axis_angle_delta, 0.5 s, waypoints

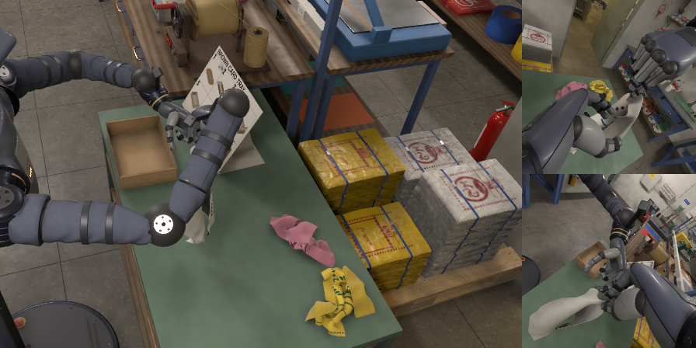R 557 -59 1312, 0 0 -100, -20 98 0, 0, tips 13 38 125, 18 49 125, 6 44 123, -10 43 56, -22 42 51. L 518 -11 1259, -23 -88 -41, -97 18 18, 40, tips 15 -19 125, 24 -75 125, 6 -74 126, -10 -40 66, -22 -39 59. Base. Camera 224 -1038 2270, 33 62 -72, 93 -36 11

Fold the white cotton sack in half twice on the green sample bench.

right position: -0.1 0.0 0.0; gripper: 0.0; thumb: 0.5 2.5 -1.0; index: 0.2 -1.2 -0.5; middle: -0.1 -0.5 -0.3; ring: 0.0 0.0 0.0; little: 0.1 -0.1 0.0
left position: -0.1 -1.7 0.8; rotation: 0.18 -0.98 0.07 0.1; thumb: 0.0 0.0 0.0; index: 0.0 0.0 0.0; middle: 0.0 0.0 0.0; ring: 0.0 0.0 0.0; little: 0.1 0.0 0.1
base: 0.0 0.0 0.0
